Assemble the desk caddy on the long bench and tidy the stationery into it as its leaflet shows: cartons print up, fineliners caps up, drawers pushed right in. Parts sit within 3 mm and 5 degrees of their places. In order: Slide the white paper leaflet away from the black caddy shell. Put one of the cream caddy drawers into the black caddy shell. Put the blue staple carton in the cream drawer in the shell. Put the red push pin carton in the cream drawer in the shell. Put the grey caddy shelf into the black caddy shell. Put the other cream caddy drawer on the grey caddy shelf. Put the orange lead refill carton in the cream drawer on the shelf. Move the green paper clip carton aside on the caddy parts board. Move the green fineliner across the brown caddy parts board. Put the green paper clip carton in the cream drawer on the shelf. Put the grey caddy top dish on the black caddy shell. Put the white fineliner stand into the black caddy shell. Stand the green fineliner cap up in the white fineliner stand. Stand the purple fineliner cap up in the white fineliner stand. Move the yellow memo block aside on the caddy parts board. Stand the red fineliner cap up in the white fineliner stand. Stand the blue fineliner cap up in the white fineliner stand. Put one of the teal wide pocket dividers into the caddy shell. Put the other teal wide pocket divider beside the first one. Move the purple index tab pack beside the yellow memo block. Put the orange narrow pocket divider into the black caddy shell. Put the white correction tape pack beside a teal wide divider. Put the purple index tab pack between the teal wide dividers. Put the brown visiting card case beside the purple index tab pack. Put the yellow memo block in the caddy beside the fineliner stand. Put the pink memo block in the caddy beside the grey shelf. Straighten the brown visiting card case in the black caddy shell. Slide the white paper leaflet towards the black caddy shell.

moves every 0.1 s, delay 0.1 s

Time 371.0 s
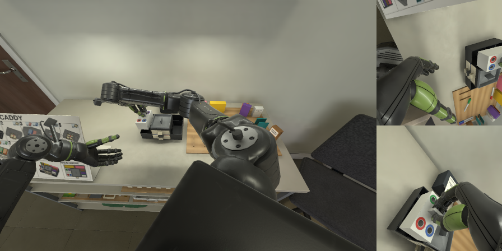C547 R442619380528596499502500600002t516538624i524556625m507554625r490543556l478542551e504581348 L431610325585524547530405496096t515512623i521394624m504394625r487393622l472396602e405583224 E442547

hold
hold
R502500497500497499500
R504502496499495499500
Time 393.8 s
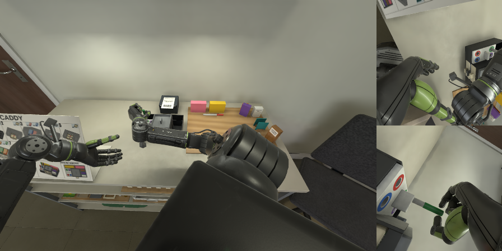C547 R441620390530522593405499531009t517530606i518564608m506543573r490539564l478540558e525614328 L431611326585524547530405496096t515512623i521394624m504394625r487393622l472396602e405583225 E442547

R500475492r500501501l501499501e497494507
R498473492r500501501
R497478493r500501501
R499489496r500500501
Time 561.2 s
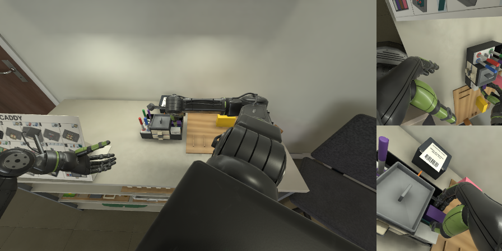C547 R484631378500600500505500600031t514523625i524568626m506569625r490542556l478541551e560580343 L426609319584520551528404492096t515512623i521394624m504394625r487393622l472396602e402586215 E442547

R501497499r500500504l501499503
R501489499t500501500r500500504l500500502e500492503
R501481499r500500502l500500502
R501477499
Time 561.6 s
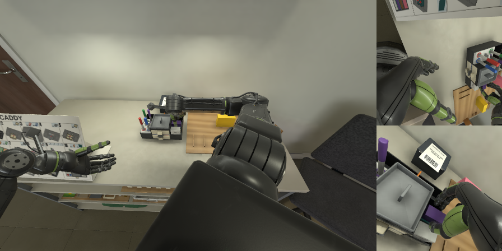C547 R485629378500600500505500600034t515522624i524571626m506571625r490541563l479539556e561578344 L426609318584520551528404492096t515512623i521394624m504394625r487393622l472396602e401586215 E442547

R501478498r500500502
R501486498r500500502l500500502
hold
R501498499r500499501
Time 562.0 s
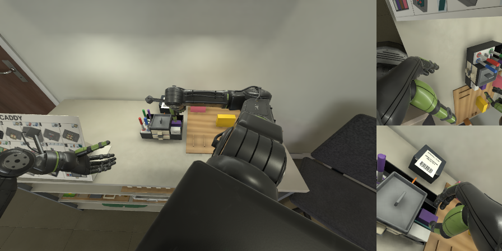C547 R485621378500600500505500600033t515523624i524571626m506571625r490541565l478539558e561574345 L426609318584520551528404492096t515512623i521394624m504394625r487393622l472396602e401586215 E442547

hold
R502498499t500496500i500504500m500505500
R507498498500501501500e507482501
R513498498e511455504
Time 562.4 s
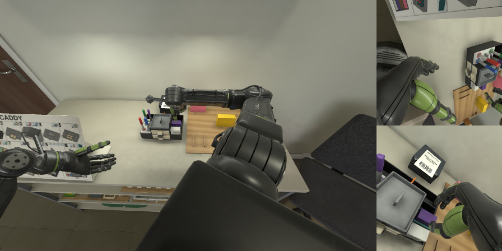C547 R486621378500600500505500600037t515521624i524573626m506573625r490540566l478539560e561573345 L426609318584520551528404492096t515512623i521394624m504394625r487393622l472396602e402586215 E442547

R517498497500502502500
R514498495499502502500
R513497495498501502500
R523497498498503503500
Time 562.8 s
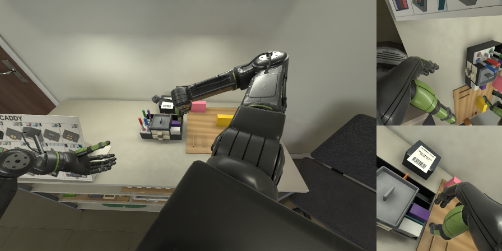C547 R492621377497600499507501600042t515519624i524575626m506576625r490540566l478539560e562546347 L426609318584520551528404492096t515512623i521394624m504394625r487393622l472396602e401586215 E442547

R534497499498505504500
R538496499498505504500
R545496497498506504500
R554497494497509504500
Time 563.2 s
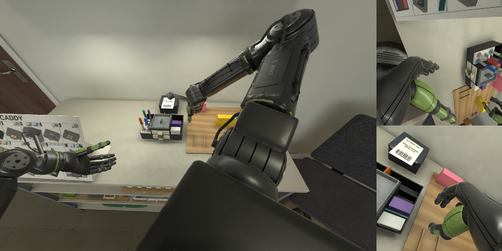C547 R506620377491600497514505599042t515519624i524575626m506576625r490540566l478539560e563523341 L426609318584520551528404492096t515512623i521394624m504394625r487393622l472396602e402586215 E442547

R560497490497511504500
R562496488497512503500
R562497488497514502500
R560497490497515502500
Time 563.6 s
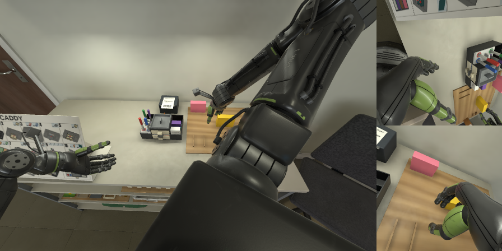C547 R532619373484599495530510595042t515519624i524575626m506576625r490540566l478539560e569510328 L426609319584520551528404492096t515512623i521394624m504394625r487393622l472396602e401586215 E442547

R559497492497515501500e504485480
R559497492497516499500e500487485
R560498491498517498500e500490488
R560497490498518497500e499493491
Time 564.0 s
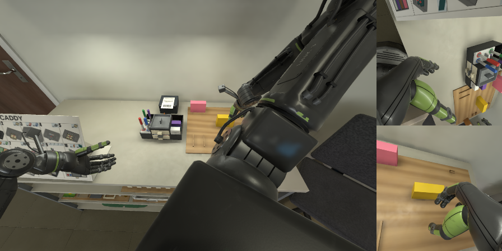C547 R561619369481598495555515582042t515519624i524575626m506576625r490540566l478539560e573502317 L426609319584520551528404492096t515512623i521394624m504394625r487393622l472396602e401586215 E442547

R561497490498519496500e497494496
R559498490499519495500e496497502
R559499492499519493500e495500507
R558500493499519493500e494504512
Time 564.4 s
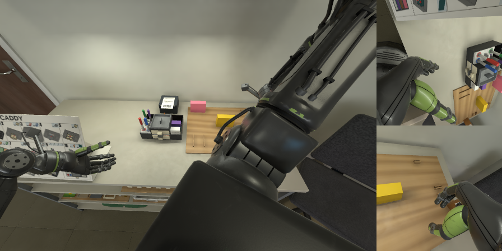C547 R584618366486599498575512565042t515519624i524575626m506576625r490540566l478539560e572501316 L426609319584520551528404492096t515512623i521394624m504394625r487393622l472396602e401586215 E442547

R555499495500519493500
R550499497500517492500
R541499497500514493500
R532499496500511494500
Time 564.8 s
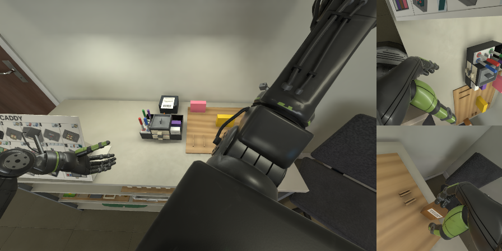C547 R610618364496600500591503541042t515519624i524575626m506576625r490540566l478539560e569504323 L426609319584520551528404492096t515512623i521394624m504394625r487393622l472396602e401586215 E442547

R520499497500507496500
R508499498
hold
hold
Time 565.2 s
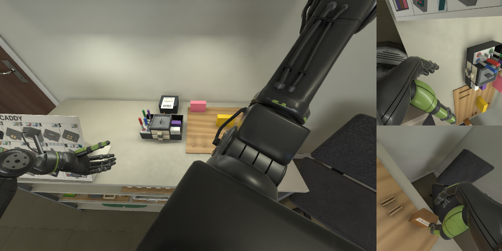C547 R616619364500600500594500535042t515519624i524575626m506576625r490540566l478539560e568505325 L426609319584520551528404492096t515512623i521394624m504394625r487393622l472396602e401586215 E442547

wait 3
R499500498
hold
R500499499
hold
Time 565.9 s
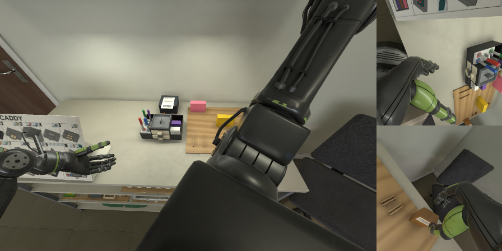C547 R615619364500600500594500535042t515519624i524575626m506576625r490540566l478539560e568506325 L426609319584520551528404492096t515512623i521394624m504394625r487393622l472396602e401586215 E442547

R500499499
R501501498
R502504498500499500500
R502510498
R502516498
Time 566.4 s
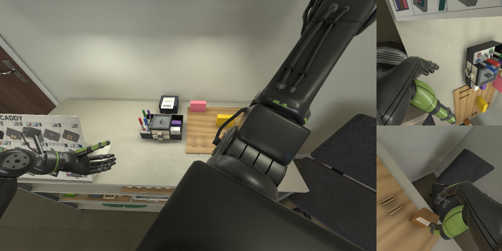C547 R616620364500600500593500536042t515519624i524575626m506576625r490540566l478539560e569506325 L426609319584520551528404492096t515512623i521394624m504394625r487393622l472396602e401586215 E442547

R501518498
R500516499
R500510499
R499503499
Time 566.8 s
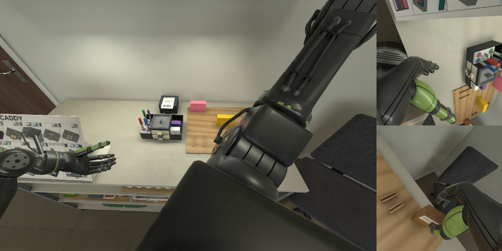C547 R616628364500600500593500536042t515519624i524575626m506576625r490540566l478539560e574513325 L426609319584520551528404492096t515512623i521394624m504394625r487393622l472396602e401586215 E442547

hold
hold
hold
R501499499
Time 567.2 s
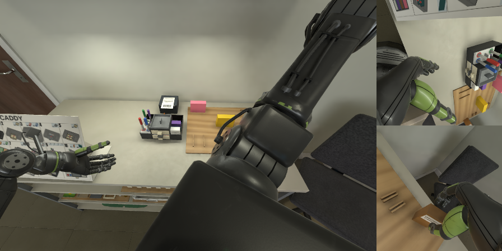C547 R616629364500600500593500536042t515519624i524575626m506576625r490540566l478539560e575513326 L426609319584520551528404492096t515512623i521394624m504394625r487393622l472396602e401586215 E442547

Rt500506500i500494500m500496500
hold
Rt500506500i500494500m500496500
Rt500505500i500494500m500496500
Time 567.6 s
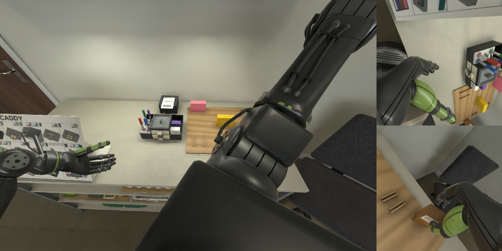C547 R616629364500600500593500536033t515524625i524570626m506572625r490540566l478539560e575513326 L426609319584520551528404492096t515512623i521394624m504394625r487393622l472396602e401586215 E442547

Rt500504500i500494500m500496500
Rt500504500i500494500m500496500
Rt500502500i500494500m500496501
Rt500500499i500499499m500496500
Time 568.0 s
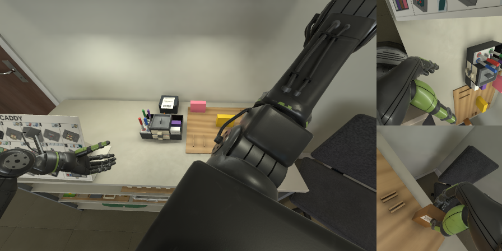C547 R616629364500600500593500536024t515527625i524564626m506567625r490540566l478539560e575513326 L426609319584520551528404492096t515512623i521394624m504394625r487393622l472396602e401586215 E442547

Rm500495500
Rm500494500
Rm501500500
Rt501508499i499496500m500498499r500500499l501500499
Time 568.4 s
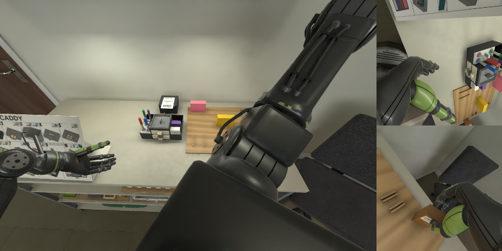C547 R616629364500600500593500536023t515525624i524564625m506563626r490540566l478539560e575513326 L426609319584520551528404492096t515512623i521394624m504394625r487393622l472396602e401586215 E442547

R500497498t501515497i499493499m500496497r500500497l501500497
R500488498t501518495i499491497m499492496
R501479498r500500497
R500473498t501517495i498490497m500491497r500500497l500500498
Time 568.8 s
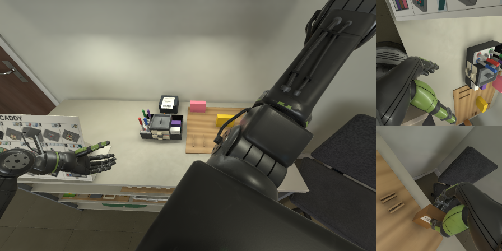C547 R616626363500600499593500536020t515528624i524563625m506563625r490540564l479539557e574512325 L426609318584520551528404492096t515512623i521394624m504394625r487393622l472396602e401586215 E442547

R499473498l501500498e482483500
R499483498r500500497l501501498e488490502
Ri499491497r500500497l500501498e496498502
hold
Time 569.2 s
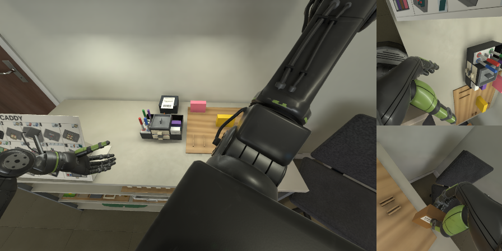C547 R616617363500600500593500536020t515528624i524562625m507563625r491540560l479540555e568505324 L426609319584520551528404492096t515512623i521394624m504394625r487393622l472396602e401586215 E442547

Rr500501497l500500498
hold
Rt502517495l500501498
Rr499501499
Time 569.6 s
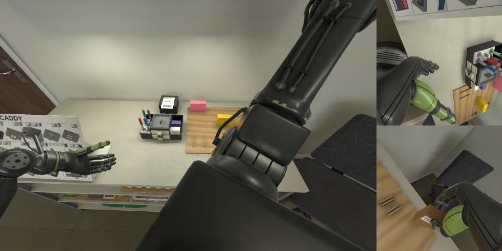C547 R616617363500600500593500536020t515528624i524562625m507563625r491541557l479541552e568505324 L426609319584520551528404492096t515512623i521394624m504394625r487393622l472396602e401586215 E442547

R500498498
hold
Rr500502499
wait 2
R501497500500498496500
R503495503499496491500
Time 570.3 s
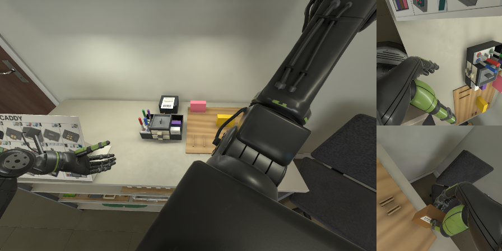C547 R617617363502600499593498537020t515528624i524562625m507563625r490543556l478541551e569505323 L426609319584520551528404492096t515512623i521394624m504394625r487393622l472396602e401586215 E442547

R504493505497493485500e496504507
R504491507495491479500e493506512
R505489509495490475500e493509514
R506488510495489473500
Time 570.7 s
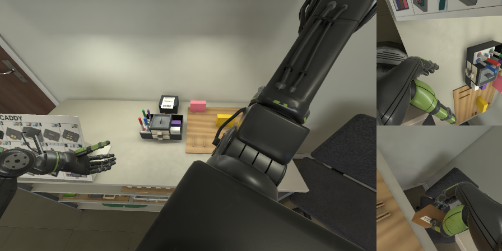C547 R619614366527596495585478547020t515528624i524562625m507563625r490543556l478541551e567506326 L426609319584520551528404492096t515512623i521394624m504394625r487393622l472396602e401586215 E442547

R501489514499488473500
R491490522505488474500
R482490529513489478500
R476490533520490483500
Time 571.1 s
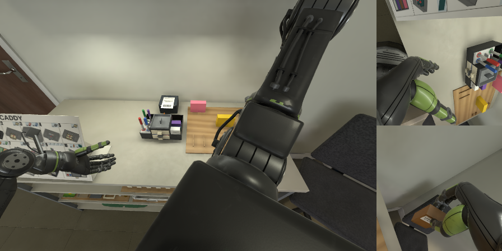C547 R619609375563578505561447559020t515528624i524562625m507563625r490543556l478541551e565512333 L426609319584520551528404492096t515512623i521394624m504394625r487393622l472396602e401586215 E442547

R477489531525493494500
R483490524526497507500
R485489520525498515500
R480489520522497520500e522499483
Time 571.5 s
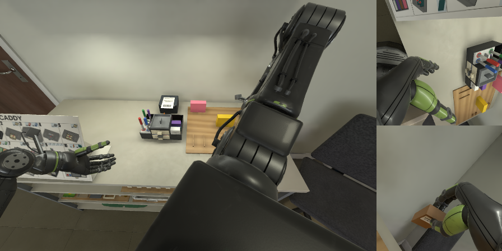C547 R610604389563568537556427540020t515528624i524562625m507563625r490543556l478541551e567519336 L426609318584520551528404492096t515512623i521394624m504394625r487393622l472396602e401586215 E442547

R474489520518497524500e532499473
R470489520513496526500e533502470
R462489519508493525500e532508470
R452488517503490522500e529515473
